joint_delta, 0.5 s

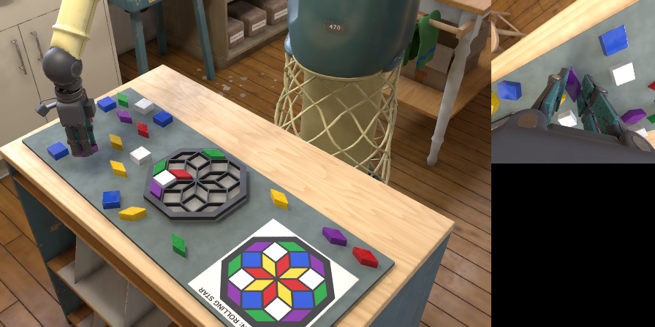R joints 138 27 -8 94 -21 -40 -119, 740 -522 86, 0 0 -100, -94 -35 0, 26. Torso joints 656. Base. Camera 1649 229 987, -71 -25 -66, -32 95 -1

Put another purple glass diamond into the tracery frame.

R537429511618525564564494 B500500500
